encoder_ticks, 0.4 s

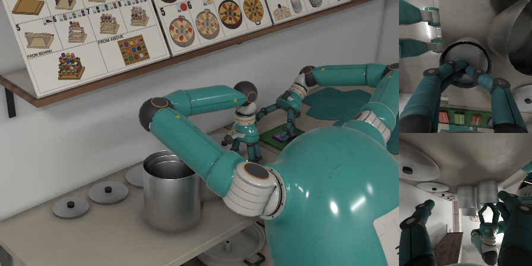R joints 72 100 -53 99 -25 66 0, 470 -279 120, 0 82 -57, -100 0 0, 119, tips 0 -69 146, 12 67 147, -12 67 147. L joints 129 37 -78 111 -73 85 101, 359 -47 117, -7 0 -100, 100 0 -7, 1, tips 0 9 142, 12 -6 144, -12 -12 146. Torso joints 363. Base. Camera -751 1185 1110, 64 -60 -47, -68 -73 1
2863,3188,1444,3172,1769,2800,2053,119,0,-69,146,12,67,147,-12,67,147,3521,2468,1156,3305,1219,3011,3196,1,0,9,142,12,-6,144,-12,-12,146,363,0,0,2048

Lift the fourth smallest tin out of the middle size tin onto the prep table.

2862,3188,1444,3173,1769,2799,2053,118,0,-68,146,12,67,147,-12,67,147,3528,2471,1163,3303,1228,3017,3194,0,0,-11,131,12,9,136,-12,7,136,363,0,0,2048
